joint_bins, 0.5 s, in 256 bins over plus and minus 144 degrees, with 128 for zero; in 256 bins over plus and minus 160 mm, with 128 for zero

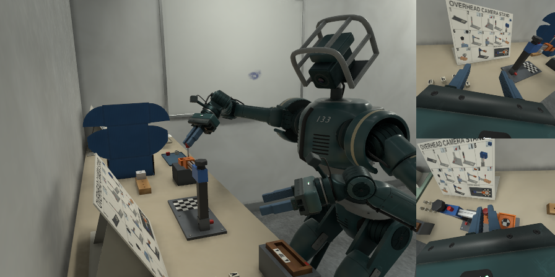R joints 97 58 -77 122 68 -65 -130, 513 -157 258, 71 32 -63, 37 -93 -5, 12. L joints -14 55 27 133 -102 47 -8, 442 286 194, 81 -50 -30, -53 -85 0, 65. Torso joints 295. Base. Camera 802 963 526, -30 -93 -22, -95 31 -3

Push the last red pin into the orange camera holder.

127 128 127 129 126 129 129 0 128 128 128 128 128 128 128 151 128 128 128 128
